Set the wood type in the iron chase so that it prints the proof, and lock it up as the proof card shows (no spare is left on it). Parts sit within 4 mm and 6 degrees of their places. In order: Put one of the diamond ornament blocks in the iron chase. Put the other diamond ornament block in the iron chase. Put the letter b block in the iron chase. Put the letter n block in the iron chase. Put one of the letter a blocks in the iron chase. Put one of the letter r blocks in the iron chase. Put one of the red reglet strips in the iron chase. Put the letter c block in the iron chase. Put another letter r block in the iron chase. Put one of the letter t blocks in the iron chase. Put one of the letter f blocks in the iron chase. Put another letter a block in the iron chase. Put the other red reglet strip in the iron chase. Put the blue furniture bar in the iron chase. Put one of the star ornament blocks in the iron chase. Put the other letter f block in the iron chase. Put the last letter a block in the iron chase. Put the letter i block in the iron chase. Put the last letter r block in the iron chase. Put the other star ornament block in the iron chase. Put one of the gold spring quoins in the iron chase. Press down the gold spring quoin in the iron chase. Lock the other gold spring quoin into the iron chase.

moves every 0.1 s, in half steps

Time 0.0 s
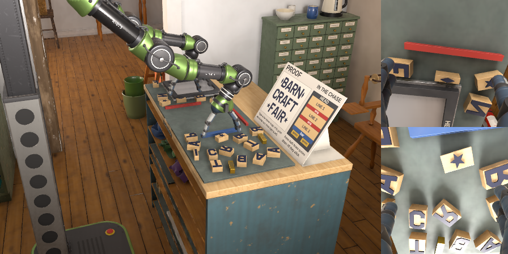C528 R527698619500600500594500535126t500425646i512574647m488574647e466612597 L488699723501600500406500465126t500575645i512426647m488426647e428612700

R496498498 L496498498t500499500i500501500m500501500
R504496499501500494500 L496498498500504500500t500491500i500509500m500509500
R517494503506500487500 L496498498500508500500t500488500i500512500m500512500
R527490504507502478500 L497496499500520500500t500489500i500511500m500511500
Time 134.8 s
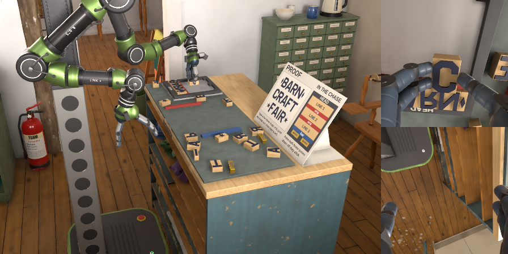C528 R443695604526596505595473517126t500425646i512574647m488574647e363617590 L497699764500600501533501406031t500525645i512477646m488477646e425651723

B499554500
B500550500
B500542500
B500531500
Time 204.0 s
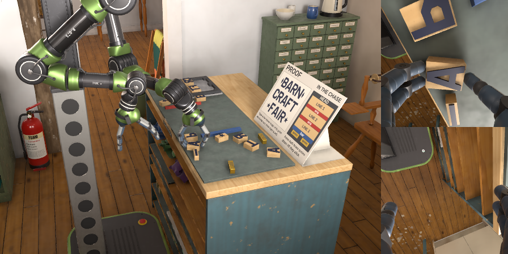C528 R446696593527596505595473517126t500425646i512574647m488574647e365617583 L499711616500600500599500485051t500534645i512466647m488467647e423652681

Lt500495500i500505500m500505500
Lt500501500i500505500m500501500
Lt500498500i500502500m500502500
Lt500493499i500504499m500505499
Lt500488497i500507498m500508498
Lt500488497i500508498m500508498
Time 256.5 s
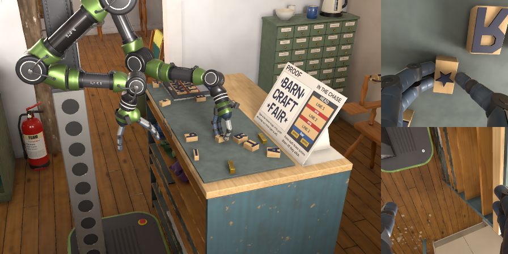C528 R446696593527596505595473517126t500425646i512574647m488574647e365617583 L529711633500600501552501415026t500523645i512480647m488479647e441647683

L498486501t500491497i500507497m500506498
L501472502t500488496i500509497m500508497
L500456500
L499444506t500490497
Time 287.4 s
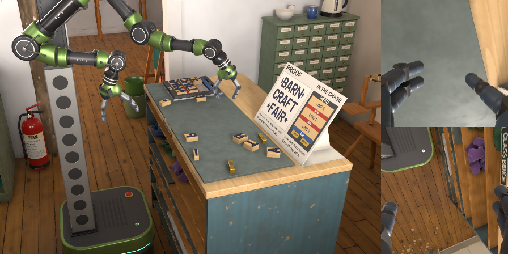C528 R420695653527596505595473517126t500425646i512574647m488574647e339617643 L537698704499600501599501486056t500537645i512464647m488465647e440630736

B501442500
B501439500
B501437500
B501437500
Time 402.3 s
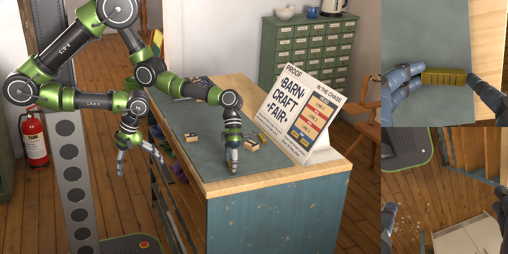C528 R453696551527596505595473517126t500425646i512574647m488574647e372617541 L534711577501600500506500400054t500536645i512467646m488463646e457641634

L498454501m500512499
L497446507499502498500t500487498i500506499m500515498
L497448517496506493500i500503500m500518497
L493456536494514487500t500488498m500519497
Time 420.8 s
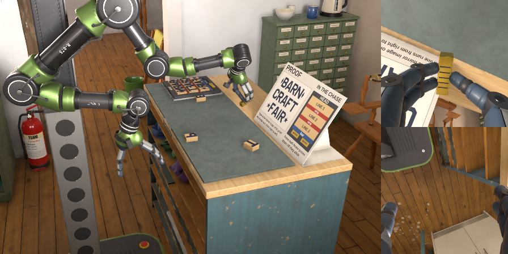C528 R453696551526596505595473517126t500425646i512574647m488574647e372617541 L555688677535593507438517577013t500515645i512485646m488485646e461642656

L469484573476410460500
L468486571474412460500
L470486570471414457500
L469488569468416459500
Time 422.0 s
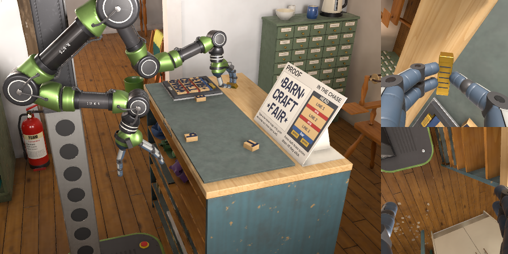C528 R453695551527596505595473517126t500425646i512574647m488574647e372617541 L542685714549582529449554433013t500515645i512485646m488485646e448647671

L476504573453416505500
L475506574454414506500
L476506573456412510500
L475506571461412509500
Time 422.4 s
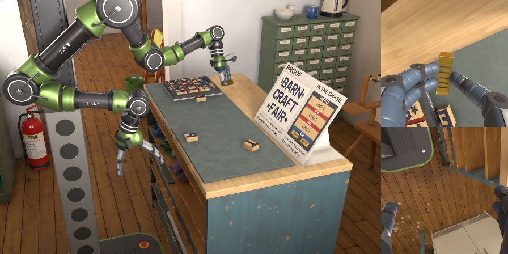C528 R453695551527596505595473517126t500425646i512574647m488574647e372617541 L538687726531592526490530405013t500515645i512485646m488485646e451643680

L476506569464410507500
L476506569469408504500
L477506570473408503500
L475510571474408505500
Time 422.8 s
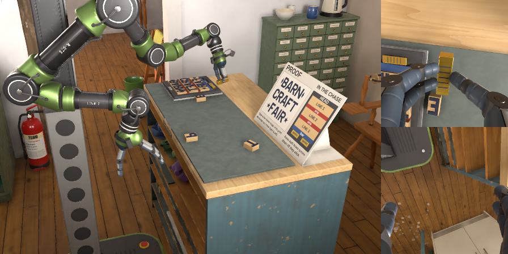C528 R453695551527596505595473517126t500425646i512574647m488574647e372617541 L534689739515597521541513410013t500515645i512485646m488485646e452640687

L476514573478406507500
L473518573483406507500
L474516570486406504500
L474516570489406502500
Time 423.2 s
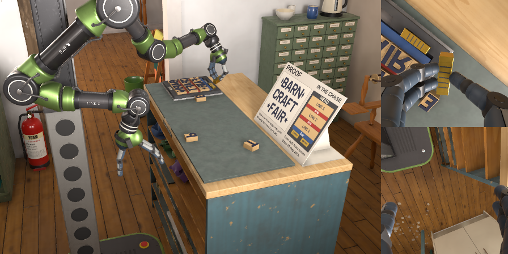C528 R453695551527596505595473517126t500425646i512574647m488574647e372617541 L530692750502599515578507438013t500515645i512485646m488485646e453638693

L474518570492404503500
L474518570497404502500
L476516569498404501500
L478514565503412501500
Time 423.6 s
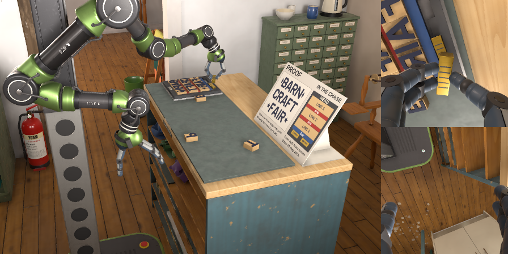C528 R453695551527596505595473517126t500425646i512574647m488574647e372617541 L525696763493599508600507497013t500515645i512485646m488485646e452636696

L480514556503426501500t500490497i500510497m500510496
L484514544503442501500
L488514529503460501500
L493510514503476501500
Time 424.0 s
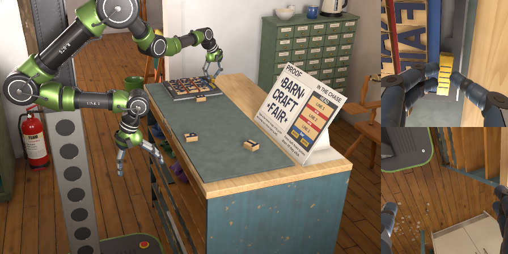C528 R453695551527596505595473517126t500425646i512574647m488574647e372617541 L523699771490599506595508529013t500515645i512485646m488485646e453634699

hold
L497500499
hold
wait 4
L498496494
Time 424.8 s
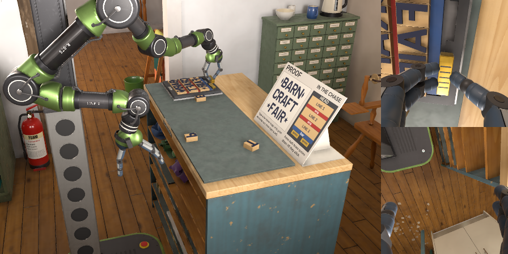C528 R453695551527596505595473517126t500425646i512574647m488574647e372617541 L522699772490599506594508532013t500515645i512485646m488485646e453634699

hold
hold
hold
hold
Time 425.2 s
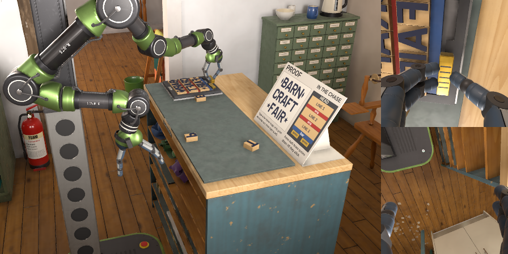C528 R453695551527596505595473517126t500425646i512574647m488574647e372617541 L522699771490599506594508532013t500515645i512485646m488485646e453634698

B500504500
B500515500
L498498501500498500500 B500529500
B499539500
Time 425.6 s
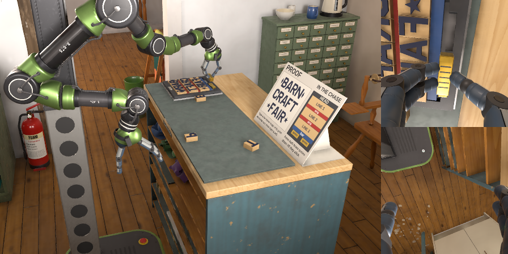C528 R451696558526596506595473517126t500425646i512574647m488574647e370617547 L520698778489599507594508532013t500515645i512485646m488485646e451634704

B499540500
B500532500
B500518500
L503490483
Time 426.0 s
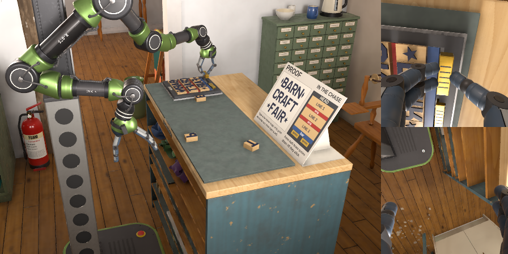C528 R446695573527596504595473518126t500425646i512574647m488574647e366617560 L515700793490599505594508533013t500515645i512485646m488485646e447634718

hold
hold
hold
hold
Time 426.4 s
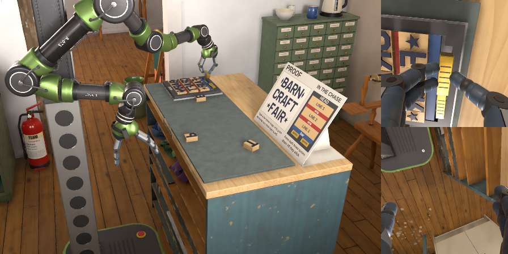C528 R447696569526596505595473517126t500425646i512574647m488574647e366618560 L517698789489599507594508533013t500515645i512485646m488485646e447635717

hold
hold
hold
hold
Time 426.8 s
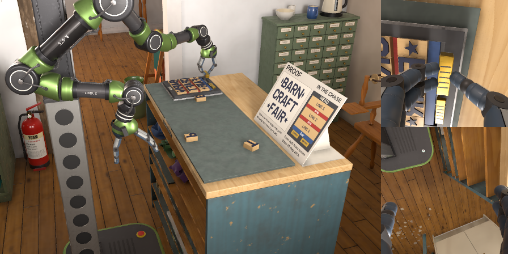C528 R447695571527596505595473517126t500425646i512574647m488574647e366617560 L516699791490599506594508533013t500515645i512485646m488485646e447634717

hold
hold
hold
hold
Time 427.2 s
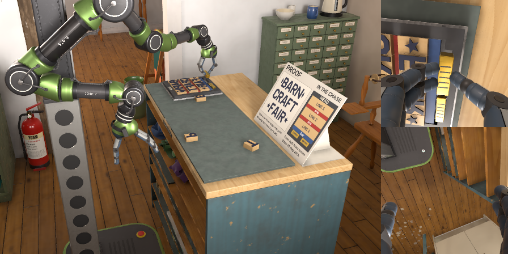C528 R447695570527596505595473517126t500425646i512574647m488574647e366617559 L516699790490599506594508533013t500515645i512485646m488485646e447634717

L499504498
L498508497
L499508496
hold
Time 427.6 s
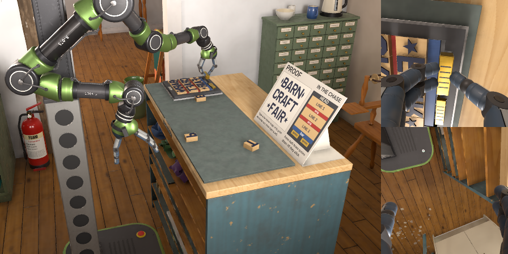C528 R447695570527596505595473517126t500425646i512574647m488574647e366617560 L516701790489599506594508533013t500515645i512485646m488485646e447634717

hold
hold
L496504498
L493510497
L492516496
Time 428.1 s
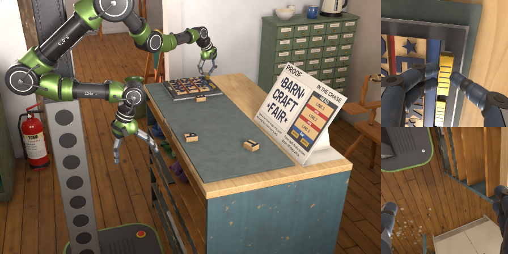C528 R447695570527596505595473517126t500425646i512574647m488574647e366617560 L516702790490599506594508533013t500515645i512485646m488485646e447634717

L495518496
L498516497
L499512496502500499500
L501506494
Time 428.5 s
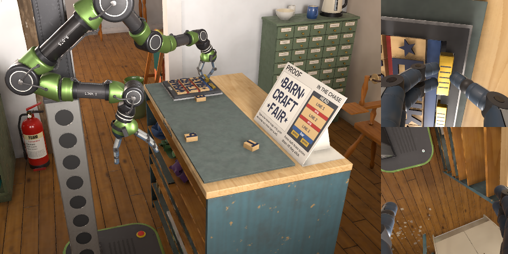C528 R447695570527596505595473517126t500425646i512574647m488574647e366617560 L516705790490599506594508533013t500515645i512485646m488485646e447634717

L502502492
L499500496496500498500
L498498497491498497500
L496502501488498496500
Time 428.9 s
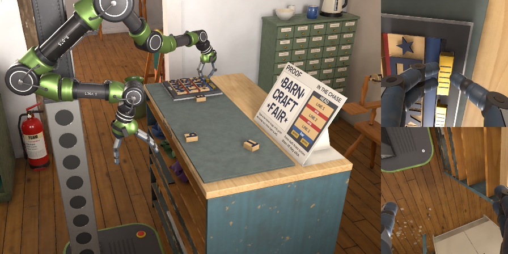C528 R447695570527596505595473517126t500425646i512574647m488574647e366617560 L516706789491599505594507533013t500515645i512485646m488485646e447634718

L497504502485500495500
L497504502488500496500
L498502501
hold
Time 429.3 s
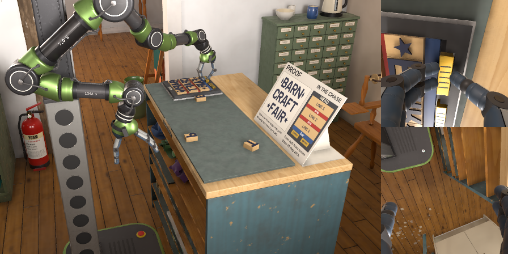C528 R447695570527596505595473517126t500425646i512574647m488574647e366617560 L516707790493600497594508533013t500515645i512485646m488485646e448632721

hold
hold
Lt500491497i500507498m500507498
Lt500497499i500502499m500502499
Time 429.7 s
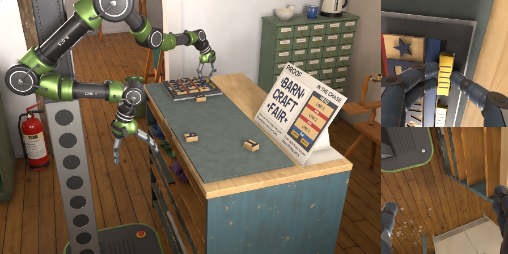C528 R447695570527596505595473517126t500425646i512574647m488574647e366617560 L516707790493600497594508533014t500516645i512485647m488485646e448632721

Lt500501500i500499500m500499500
Lt500502500i500498500m500498500
Lt500503500i500497500m500497500
hold
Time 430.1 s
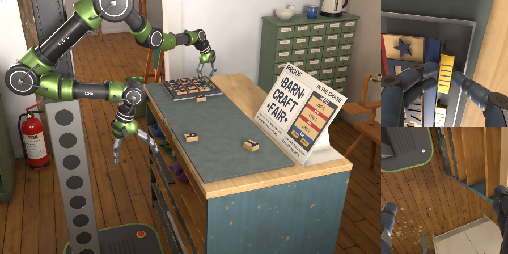C528 R447695570527596505595473517126t500425646i512574647m488574647e366617560 L516707790493600497594508533019t500518645i512482647m488482646e448632721

Lt500502500m500499500
hold
L499496498502500499500t500501500i500499500
L499490498504500492500m500499500
L496482498507500486500
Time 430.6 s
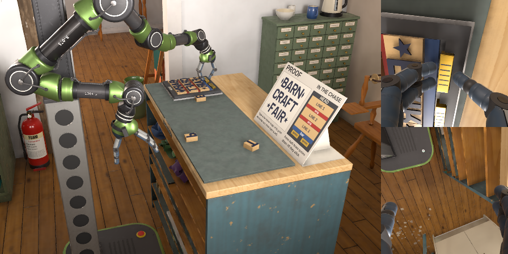C528 R447695570527596505595473517126t500425646i512574647m488574647e366617560 L516706790495600499594505533022t500520645i512481647m488481646e447632721

L495478496506500487500
L499476498
L514484503
L530494509
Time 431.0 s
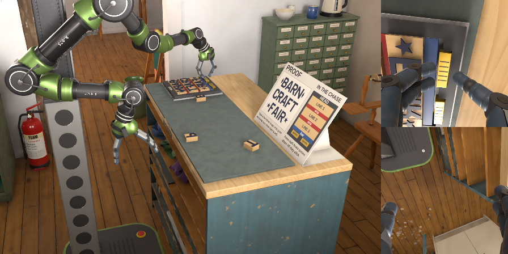C528 R447695570527596505595473517126t500425646i512574647m488574647e366617560 L517703790500600501594500533023t500520645i512481647m488481646e445635718

L529504507
L518510502
L506512498
L499510498
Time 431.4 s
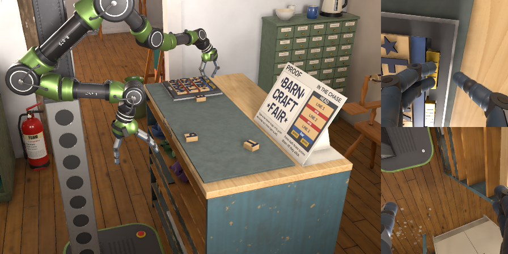C528 R447695570526596505595473517126t500425646i512574647m488574647e366617560 L520705791500600500594500533023t500520645i512481647m488481646e448632721

L496508498
L496508498
hold
hold
Lm500499501
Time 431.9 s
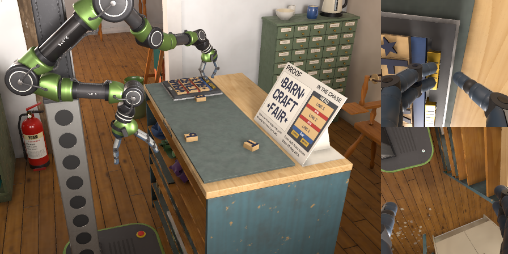C528 R447696570527596505595473517126t500425646i512574647m488574647e366617560 L520706791500600501594500533022t500520645i512482646m488481646e448631721

Li500498501
hold
Li500497501
L499498498t500509500i500488501m500489501
L499486498t500517500i500477500m500478500
L499468498t500524500i500466498m500467499
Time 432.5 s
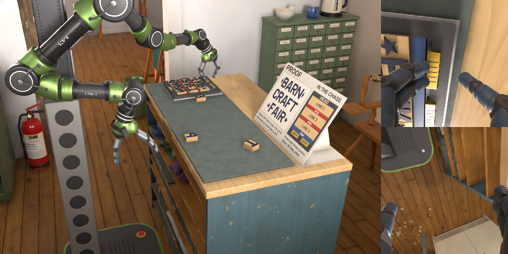C528 R447695570527596505595473517126t500425646i512574647m488574647e366618560 L520705791500600500594500533048t500532646i512467647m488467647e448632721

L499446498t500526500i500468498m500469499
L494432494t500527499i500475499m500475499
L488424489500498500500t500527500i500484501m500483501
L473422482500496500500t500522500i500487502m500482500
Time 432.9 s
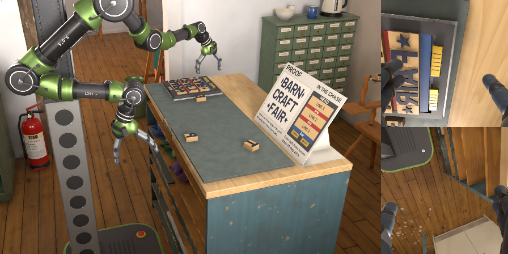C528 R447695570527596505595473517126t500425646i512574647m488574647e366617560 L519694790500600501594500533114t500566646i512436646m488436647e446634719

L458426473500492500500
L435440459500490500500i500493500
L413456447500486500500
L398468436498484501500
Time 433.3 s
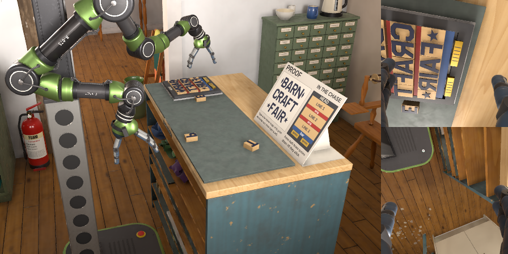C528 R447695570526596505595473517126t500425646i512574647m488574647e366618559 L508684784500600501592499539126t500575646i512427647m488426646e439641712

L390476431498484501500
L388480428498484501500
L388484428498482501500
L397490434498484501500
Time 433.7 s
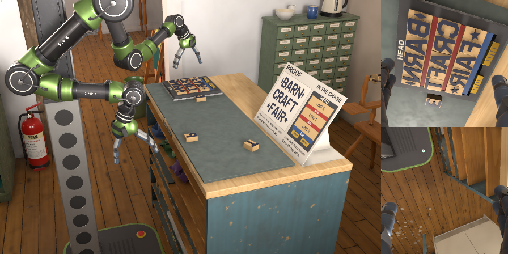C528 R447695570527596505595473517126t500425646i512574647m488574647e366618559 L489681772501600501587499549126t500575646i512426647m488426646e426650699

L413502445498486501500
L434514457499490503500
L454522470499492503500
L472522483
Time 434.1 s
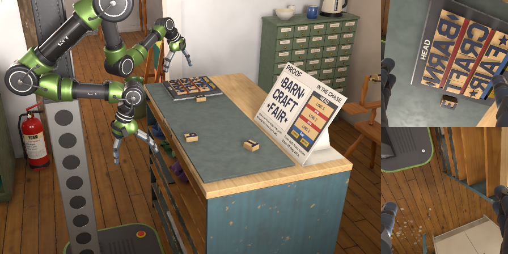C528 R447695570527596505595473517126t500425646i512574647m488574647e366618559 L479683766500600501585499553126t500575646i512426647m488426646e417653688

L486514490
hold
L499502498
hold
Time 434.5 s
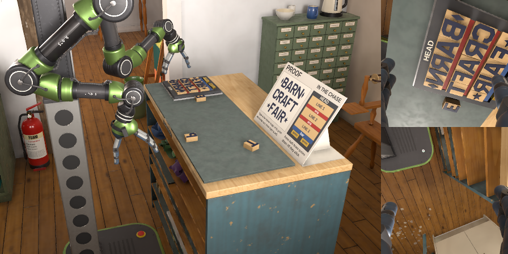C528 R447695570527596505595473517126t500425646i512574647m488574647e366617560 L477685765500600500584500554126t500575646i512426647m488426646e416653686

hold
hold
hold
hold
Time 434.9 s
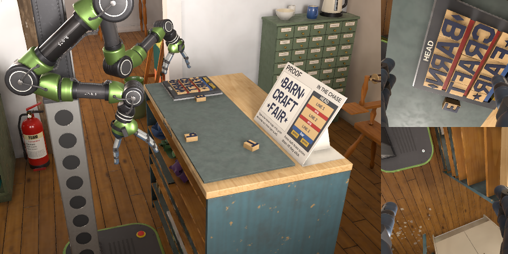C528 R447695570527596505595473517126t500425646i512574647m488574647e366617560 L477685765500600500584500554126t500575646i512426647m488426646e416653687

L502500499
hold
hold
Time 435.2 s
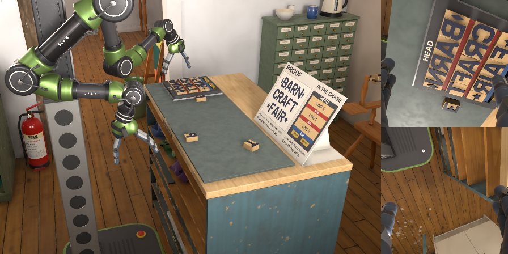C528 R447695570527596505595473517126t500425646i512574647m488574647e366617560 L477685765500600500584500554126t500575646i512426647m488426646e416653687

hold
hold
hold
hold
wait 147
done
